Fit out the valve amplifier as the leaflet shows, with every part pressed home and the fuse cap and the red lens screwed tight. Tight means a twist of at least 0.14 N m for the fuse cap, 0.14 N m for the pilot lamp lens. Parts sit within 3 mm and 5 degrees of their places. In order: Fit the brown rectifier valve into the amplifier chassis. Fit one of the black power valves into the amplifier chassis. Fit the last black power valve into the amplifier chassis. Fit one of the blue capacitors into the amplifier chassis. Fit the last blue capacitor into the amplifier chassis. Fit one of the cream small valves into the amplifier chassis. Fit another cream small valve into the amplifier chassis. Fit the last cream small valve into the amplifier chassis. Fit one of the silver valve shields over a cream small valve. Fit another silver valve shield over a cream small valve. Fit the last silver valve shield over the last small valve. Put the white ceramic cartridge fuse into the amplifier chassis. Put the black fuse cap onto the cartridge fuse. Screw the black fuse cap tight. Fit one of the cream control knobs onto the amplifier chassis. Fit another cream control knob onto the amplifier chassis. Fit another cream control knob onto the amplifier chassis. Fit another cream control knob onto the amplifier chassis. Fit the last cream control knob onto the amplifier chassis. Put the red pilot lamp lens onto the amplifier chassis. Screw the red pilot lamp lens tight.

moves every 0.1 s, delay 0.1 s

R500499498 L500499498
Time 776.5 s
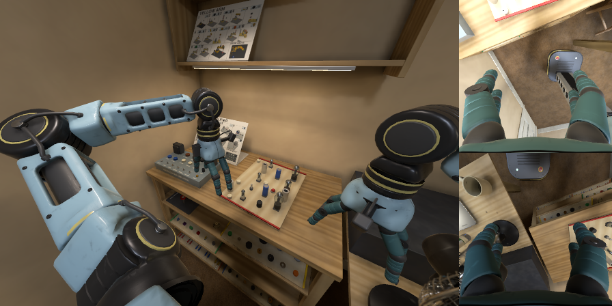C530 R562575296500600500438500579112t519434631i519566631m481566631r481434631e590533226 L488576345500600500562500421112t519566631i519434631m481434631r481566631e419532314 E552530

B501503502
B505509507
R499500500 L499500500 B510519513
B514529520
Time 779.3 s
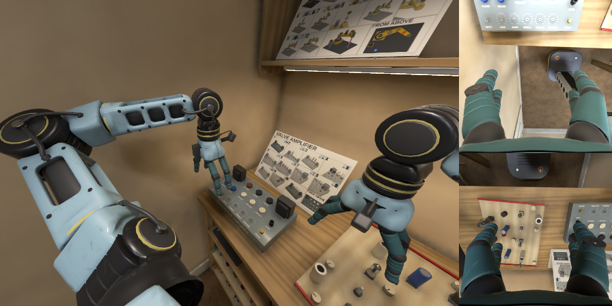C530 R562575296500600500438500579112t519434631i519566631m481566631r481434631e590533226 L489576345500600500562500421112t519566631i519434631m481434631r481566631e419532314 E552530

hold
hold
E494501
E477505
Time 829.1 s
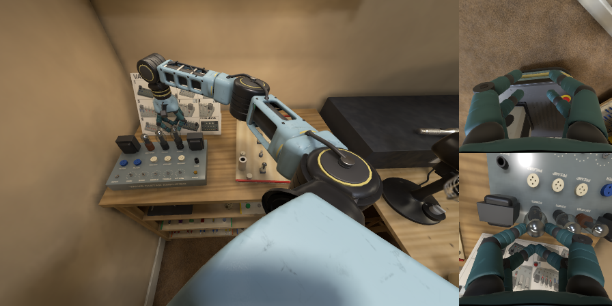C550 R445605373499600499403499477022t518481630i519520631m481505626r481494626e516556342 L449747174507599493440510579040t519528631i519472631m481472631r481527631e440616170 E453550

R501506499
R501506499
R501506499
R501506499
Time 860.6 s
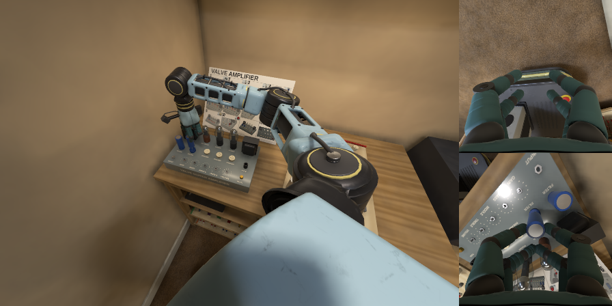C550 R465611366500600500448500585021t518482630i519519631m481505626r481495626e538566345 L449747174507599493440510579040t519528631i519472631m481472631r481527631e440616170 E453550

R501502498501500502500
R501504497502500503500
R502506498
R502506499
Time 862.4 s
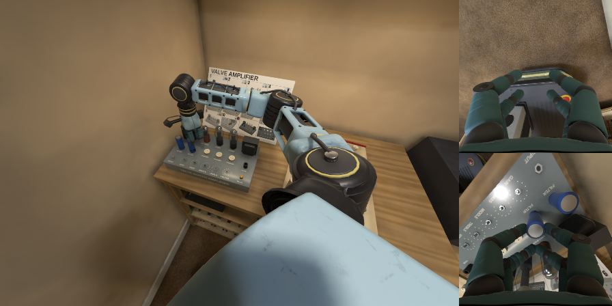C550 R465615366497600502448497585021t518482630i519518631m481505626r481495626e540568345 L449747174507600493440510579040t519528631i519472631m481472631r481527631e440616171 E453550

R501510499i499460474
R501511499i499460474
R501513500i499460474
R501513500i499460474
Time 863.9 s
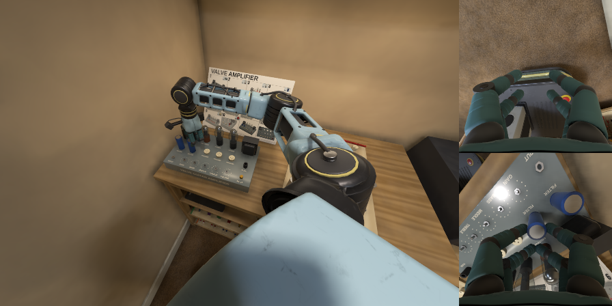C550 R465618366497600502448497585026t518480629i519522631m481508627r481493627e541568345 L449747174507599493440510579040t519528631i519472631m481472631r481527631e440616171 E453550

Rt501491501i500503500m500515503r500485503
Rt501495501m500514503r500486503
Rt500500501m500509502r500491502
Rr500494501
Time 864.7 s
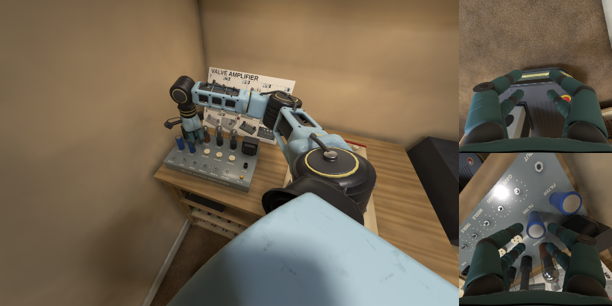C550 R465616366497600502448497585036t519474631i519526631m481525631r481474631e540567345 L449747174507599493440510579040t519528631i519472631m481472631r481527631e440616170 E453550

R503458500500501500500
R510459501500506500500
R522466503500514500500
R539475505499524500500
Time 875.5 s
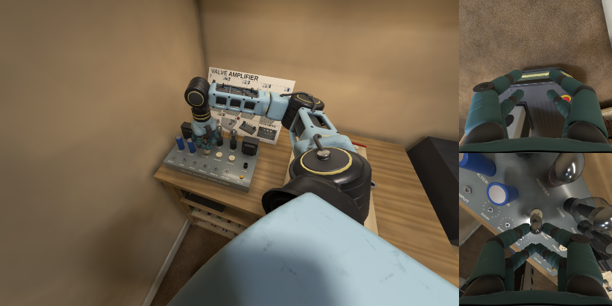C550 R480614356500600500586500552014t519486630i519517631m481506628r481495628e555568343 L449747174507599493440510579040t519528631i519472631m481472631r481527631e440616171 E453550

hold
hold
hold
R502499499
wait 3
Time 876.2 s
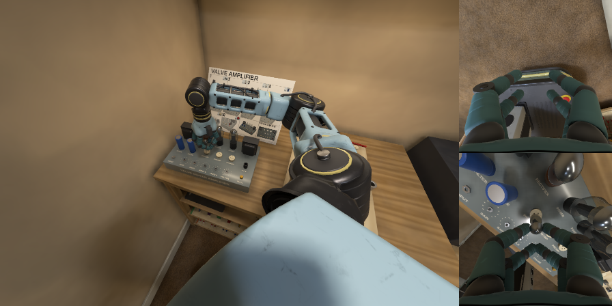C550 R480614356500600500586500552014t519486630i519517631m481506628r481495628e555568343 L449747174507599493440510579040t519528631i519472631m481472631r481527631e440616171 E453550

hold
R501500499501498500500
R501501499502496500500t500516493i500471484
R501502499502495500500
R501503500502496500500
R500504499501497500500
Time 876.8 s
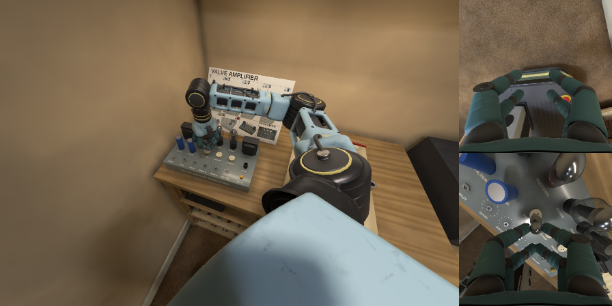C550 R480614356500600502583499555014t519486630i519517630m481506628r481495628e555568343 L449747174507599493440510579040t519528631i519472631m481472631r481527631e440616171 E453550

R500505499
R500506499
R501506499
R501506499501500500500
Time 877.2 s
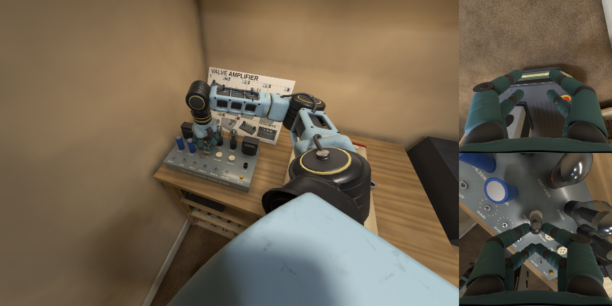C550 R480616356500600502582498557014t519486630i519517630m481506628r481495628e555568343 L449747174507599493440510579040t519528631i519472631m481472631r481527631e440616171 E453550

R501506499
hold
hold
hold
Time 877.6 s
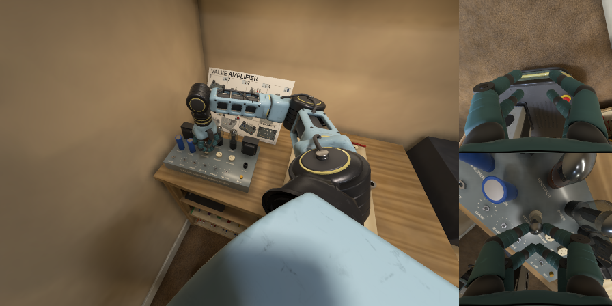C550 R480617356500600504582498557014t519486630i519516630m481506628r481495628e555569344 L449747174507600493440510579040t519528631i519472631m481472631r481527631e440616171 E453550

hold
hold
R501505500t500524488i500464477m500472480r500528480
R501508500t500525487i500462475m500470478r500530478
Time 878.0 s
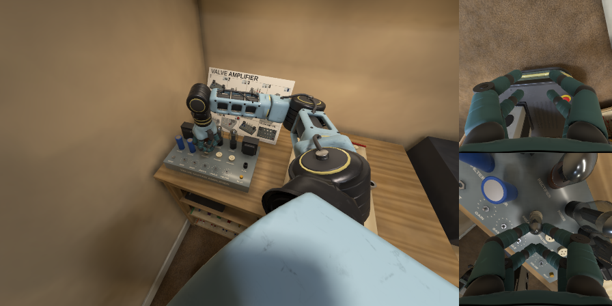C550 R480618356500600504582498557014t519486630i519516630m481505628r481495628e556569343 L449747174507600493440510579040t519528631i519472631m481472631r481527631e440616171 E453550

R501510500
R501511500
R501512500499500499500
R501513500
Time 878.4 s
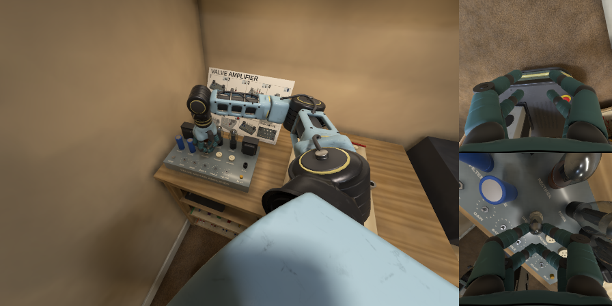C550 R480619357499600504582498557013t519486630i519516630m481505628r481496628e555569344 L448747174507600493440510579040t519528631i519472631m481472631r481527631e440616172 E453550

Rt500526485m500470476r500531476
R501509500
Ri500461475m500469476
hold
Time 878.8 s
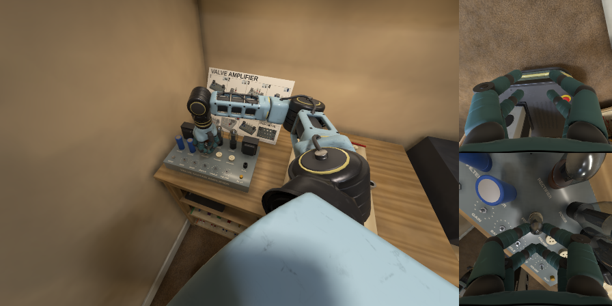C550 R480620357500600505583498556013t519487629i519516630m481505628r481496628e556570343 L448747174507600493440510579040t519528631i519472631m481472631r481527631e440616171 E453550

hold
R501506500t499514494i500478490m500483490r500517490
R501504500t500500501i500501500m500501500r500501500
R501501499t500498500i500502500m500502500r500498500
R501499499t500496500i500504500m500504500r500496500
Rt500493500i500505500m500510501r500488501
Rt500491501i500507501m500512502r500487502
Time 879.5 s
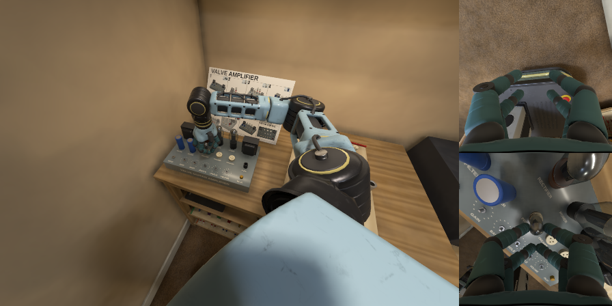C550 R480620356500600503582498557020t519484629i519520630m481509628r481492628e556569343 L449746174507599493440510579040t519528631i519472631m481472631r481527631e440616170 E453550

R501498499t499495501i500503501m500511502r500488502
Ri500500501m500507501r500492501
Rm500505501r500495501
Rt500500501
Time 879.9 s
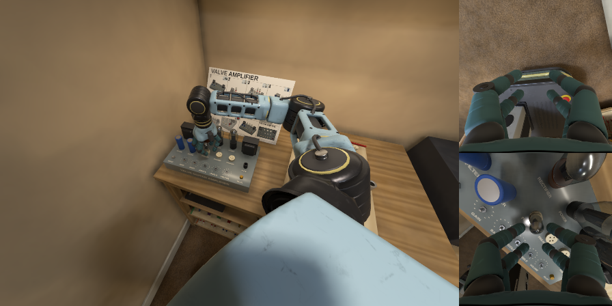C550 R480620356500600503582498557030t518477630i519524631m481520630r481480630e555569343 L449747174507599493440510579040t519528631i519472631m481472631r481527631e440616171 E453550

R500494499t500499501m500503501r500497501
R500485499i500501500r500498500
R505481493500494500500i500501500
R513484482500483500500
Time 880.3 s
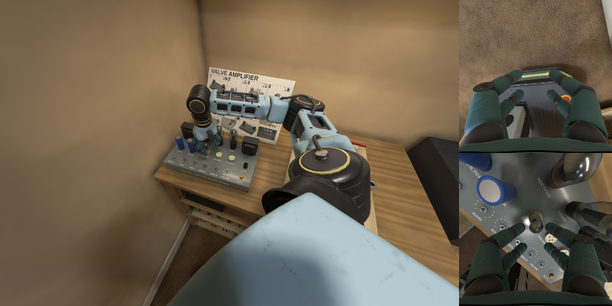C550 R480617356500600503582498557030t518477631i519523631m481523631r481477631e556568343 L449747174507599493440510579040t519528631i519472631m481472631r481527631e440616171 E453550

R520491474500474500500
R522496470500472500500
R518499476500477499500
R511500485499486499500
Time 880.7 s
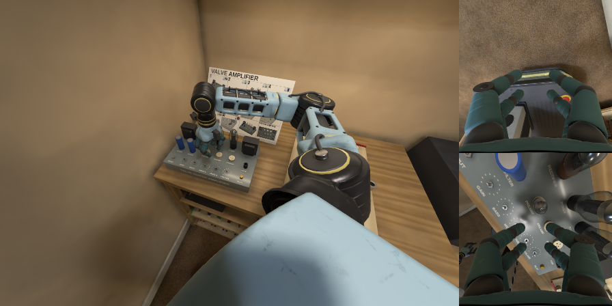C550 R486614348499600504565498576031t518477631i519524631m481523631r481477631e563565341 L449747174507600493440510579040t519528631i519472631m481472631r481527631e440616171 E453550

hold
R502500497499498500500
hold
hold
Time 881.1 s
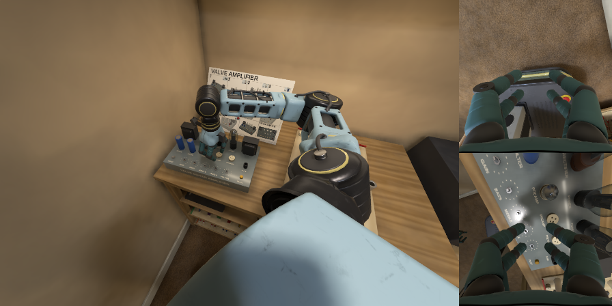C550 R488614346500600503558498581031t518477631i519524631m481523631r481477631e564565341 L449747174507599493440510579040t519528631i519472631m481472631r481527631e440616171 E453550

hold
B498501493
B496504479
B493506464
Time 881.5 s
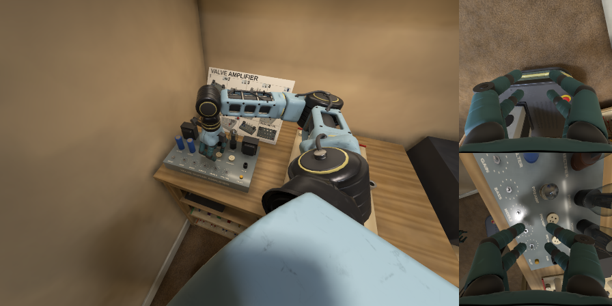C550 R488614346500600503558498582031t518477631i519524631m481523631r481477631e566565339 L449747173507599493440510579040t519528631i519472631m481472631r481527631e440616171 E453550

B490509451
B488511440
B487512432
B486513427
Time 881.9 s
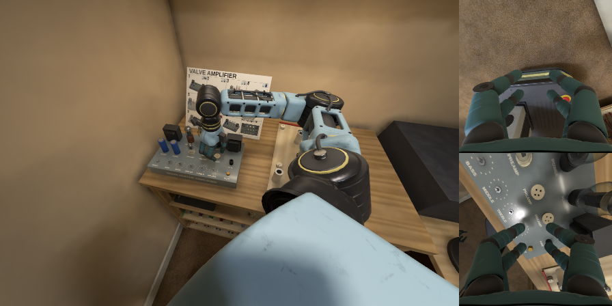C550 R488614346499600503558498582031t518477631i519524631m481523631r481477631e567565338 L448747174507600493440510579040t519528631i519472631m481472631r481527631e439616171 E453550

B485513425
B485513426
R500499499 B486512431
B488511439
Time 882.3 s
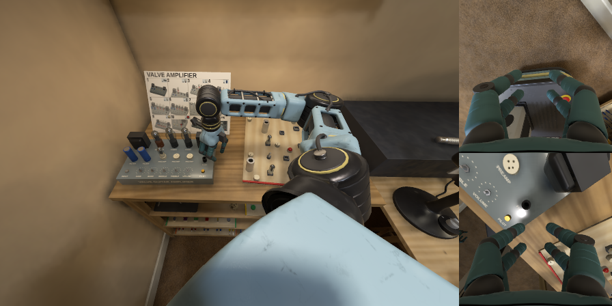C550 R488614346499600503558498582031t518477631i519524631m481523631r481477631e567565339 L448747174507600493440510579040t519528631i519472631m481472631r481527631e439616171 E453550

B490509450
B493507463
B495504477
hold
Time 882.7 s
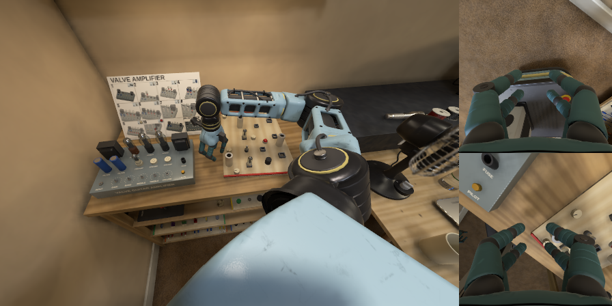C550 R488614346499600503558498582031t518477631i519524631m481523631r481477631e565565341 L448747174507600493440510579040t519528631i519472631m481472631r481527631e440616171 E453550

hold
hold
hold
hold
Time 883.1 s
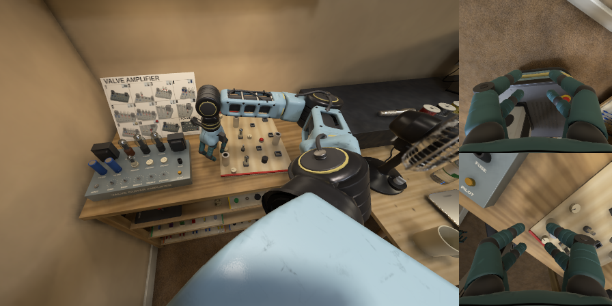C550 R488614346499600503558498582031t518477631i519524631m481523631r481477631e564565341 L449747174507599493440510579040t519528631i519472631m481472631r481527631e440616170 E453550

hold
R507498500500497499500
R514497501500492498500
R528495504500485495500
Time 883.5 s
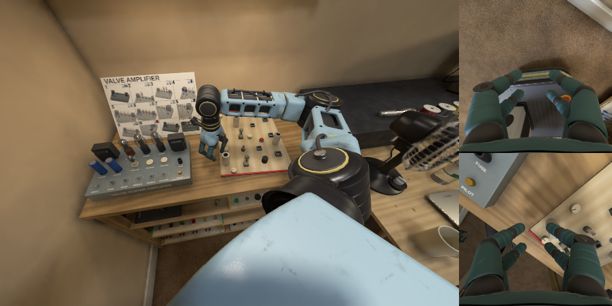C550 R489614346500600503556498582031t518477631i519524631m481523631r481477631e565564341 L449747174507599493440510579040t519528631i519472631m481472631r481527631e440616171 E453550

R542494506499478492500
R555494508498471490500
R562495510496466488500
R561497509496466489500
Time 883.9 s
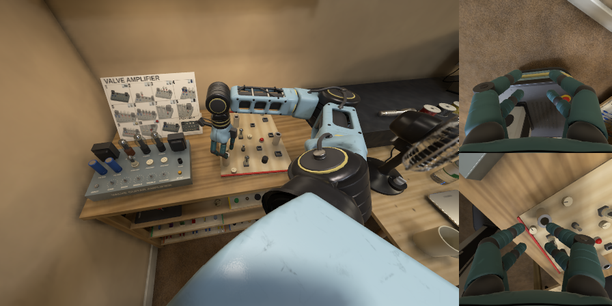C550 R502612348507600503533495594031t518477631i519524631m481523631r481476631e576557336 L449747174507599493440510579040t519528631i519472631m481472631r481527631e440616171 E453550

R556501508495469489500
R545505506496476491500
R535509505496482493500
R522514504497488495500
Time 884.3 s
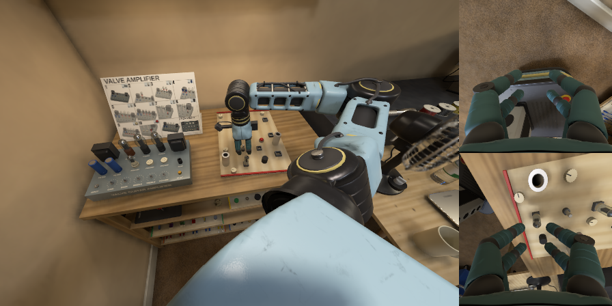C550 R520613351517598502500498600031t518477631i519524631m481523631r481476631e584550330 L448747174507600493440510579040t519528631i519472631m481472631r481527631e440616171 E453550

R513517502499493497500
R506518501
R503516499
R501511499
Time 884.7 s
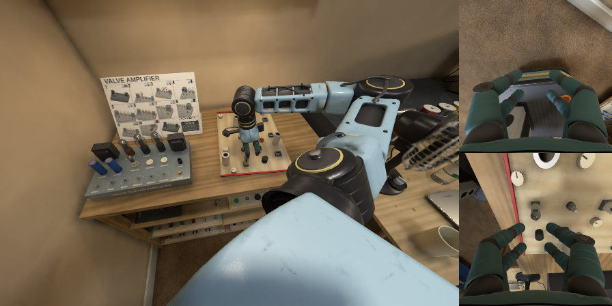C550 R525619352521598502491500600031t518477631i519524631m481523631r481476631e585550329 L448747174507599493440510579040t519528631i519472631m481472631r481527631e440616171 E453550

R500506499500500500500
hold
R500500499
hold
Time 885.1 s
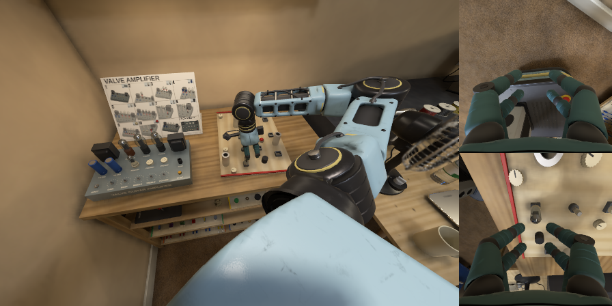C550 R525621352521598502491500600031t518477631i519524631m481523631r481476631e585550329 L448747174507599493440510579040t519528631i519472631m481472631r481527631e440616171 E453550

hold
R501503500
R502508500500499500500
R502514500
R502519500
R501518499
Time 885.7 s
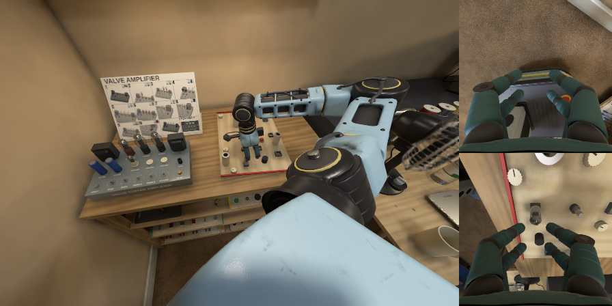C550 R525624353521598502490500600031t518477631i519524631m481523631r481476631e584551330 L448747174507600493440510579040t519528631i519472631m481472631r481527631e440616171 E453550

R500515499
R500509499
hold
hold
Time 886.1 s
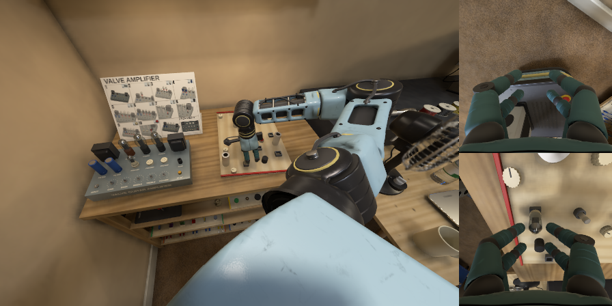C550 R525629353521598502490500600031t518477631i519524631m481523631r481476631e584552330 L448747174507599493440510579040t519528631i519472631m481472631r481527631e440616171 E453550

hold
hold
Rt500511500i500488500m500489500r500511500
Rt500505498i500493498m500492498r500507498
Rt500504500i500496500m500495500r500503500
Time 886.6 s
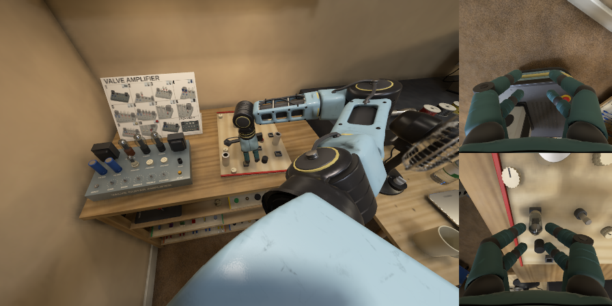C550 R525629353521598502490500600019t518483631i519518631m481517631r481482631e584552330 L448747174507599493440510579040t519528631i519472631m481472631r481527631e440616171 E453550

Rt500501500i500499500m500495500r500504500
Rt500499500i500501500r500502501
Rt500499500r500503501
Rt500501500i500499500m500499500r500502500
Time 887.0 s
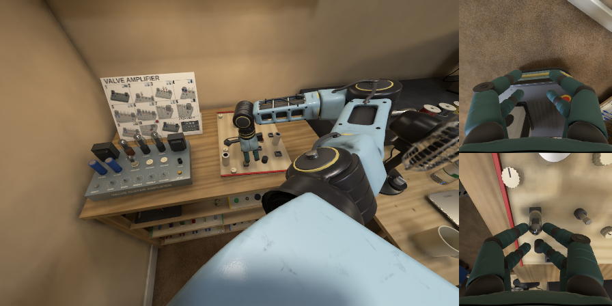C550 R525629353521598502490500600021t518482631i519518631m481513631r481485631e584552330 L448747174507599493440510579040t519528631i519472631m481472631r481527631e440616171 E453550

Rt500509497i500487496m500489495r500511496
Rt500516494i500477490m500479489r500520490
Rt500502499i500497499m500496499r500503499
Rt500508497i500487495m500492497r500508497
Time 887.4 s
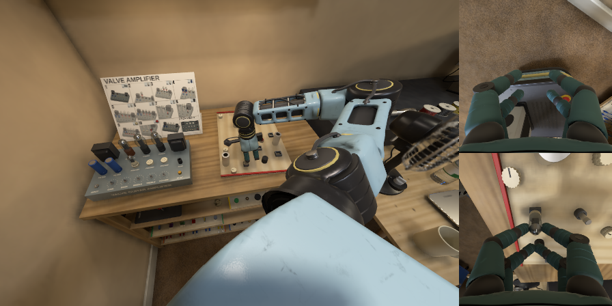C550 R525629353521598502490500600016t518484630i519517631m481506628r481492628e584552330 L448747174507599493440510579040t519528631i519472631m481472631r481527631e440616171 E453550

Rt500515494i500477489m500484491r500517491
Rt500518492i500473486m500479488r500521488
Ri500473486m500480488
Rr500520488
R500500499
hold
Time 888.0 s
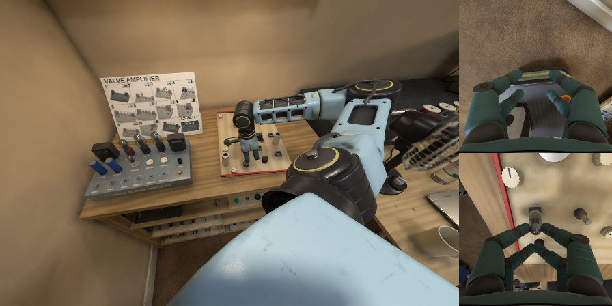C550 R525629353521598502490500600014t518485630i519516630m481504628r481494628e584552330 L448747174507599493440510579040t519528631i519472631m481472631r481527631e440616171 E453550

hold
R500489499
R498479498500499500500
R491472494500496501500
R481471488499491501500
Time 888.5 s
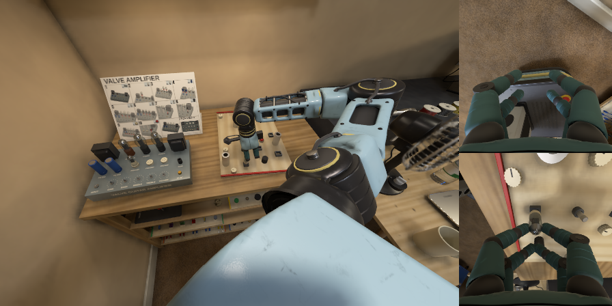C550 R524624352520598503489500599014t518485630i519516630m481504628r481494628e584551330 L448747174507599493440510579040t519528631i519472631m481472631r481527631e440616171 E453550

R465472481498485502500
R451473475498478502500
R438475472498472503500
R430478472498468503500e442536530
